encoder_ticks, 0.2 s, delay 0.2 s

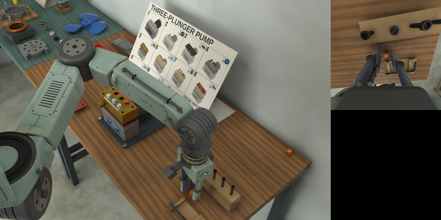R joints -48 103 90 124 -101 -83 -71, 610 -99 31, 0 0 -100, -9 -100 0, 26. Torso joints 617. Base. Camera 258 -492 826, 41 60 -69, 82 -57 -1
1498,3221,3072,3464,903,1106,1245,26,617,0,0,2048

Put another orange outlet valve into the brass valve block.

1499,3220,3073,3464,905,1107,1245,7,617,0,0,2048
